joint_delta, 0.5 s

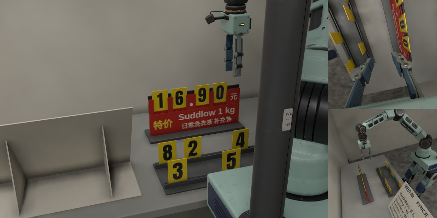R joints 46 46 59 77 -39 78 -77, 585 -119 272, 0 0 -100, 100 0 0, 54. Torso joints 394. Base. Camera -470 394 634, 89 -22 -40, -26 -97 -4

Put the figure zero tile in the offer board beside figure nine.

done
